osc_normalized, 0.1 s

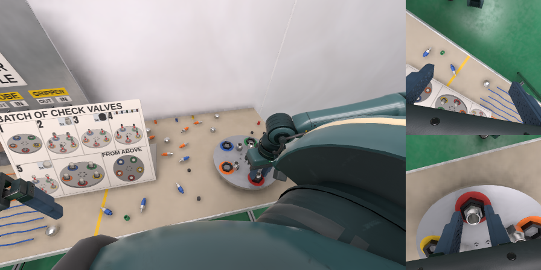R 221 -359 73, 0 0 -100, 38 92 0, 33. L 312 164 266, 0 0 -100, 0 100 0, 110. Base. Head -34 45. Camera 97 -46 535, 59 -40 -70, -56 -83 0

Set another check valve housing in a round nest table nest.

[0.004, -0.007, 0.057, -0.001, -0.001, 0.006, 0.41, 0.000, 0.000, 0.000, 0.000, 0.000, 0.000, -1.00, 0.000, 0.000, 0.000, 0.000, 0.000]
